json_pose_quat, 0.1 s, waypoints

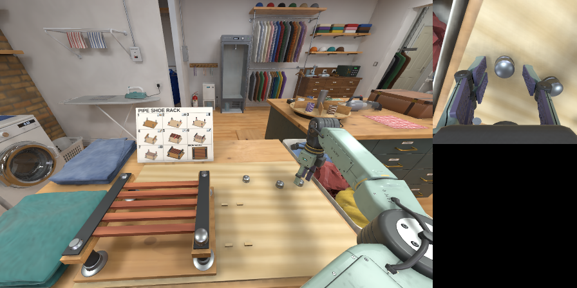R 563 -528 50, 0 0 -100, -23 97 0, 54. Base. Camera 241 -28 510, 81 -26 -52, -31 -95 0
{"arm": {"position": [0.563, -0.528, 0.050], "rotation": [0.002, 0.114, -0.994, -0.001], "gripper": 0.054}, "base": [0.000, 0.000, 0.000]}

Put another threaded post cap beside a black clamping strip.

{"arm": {"position": [0.563, -0.528, 0.036], "rotation": [0.001, 0.114, -0.994, 0.000]}}
